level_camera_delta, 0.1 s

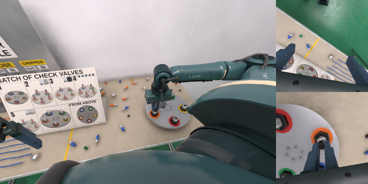R 89 438 325, 0 100 0, -98 0 -21, 12. L -295 267 59, 0 100 0, -83 0 -56, 110. Base. Head -34 45. Camera 533, 0 70 71, 100 0 0

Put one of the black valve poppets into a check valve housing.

R500502499500500500497 B500500500
